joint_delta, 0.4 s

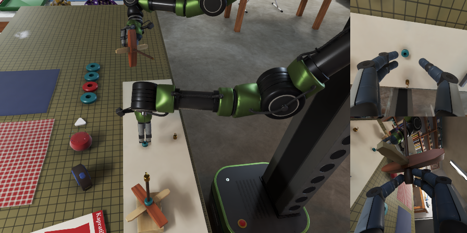R joints 26 41 46 43 -106 -88, 672 -273 233, 25 96 -10, 30 2 95, 14, tips 0 -16 145, 12 15 145, -12 14 146. L joints -12 29 60 40 -78 99, 637 27 61, 3 -2 -100, 4 -100 2, 43, tips 0 31 146, 12 -29 146, -12 -30 146. Torso joints 761. Base. Camera 638 618 712, -13 -71 -70, -99 14 4

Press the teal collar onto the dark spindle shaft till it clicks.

R500500500500500500486t500514495i500488495m500485494 L501510459492509495500t500500500i500500500m500501500 B500500500
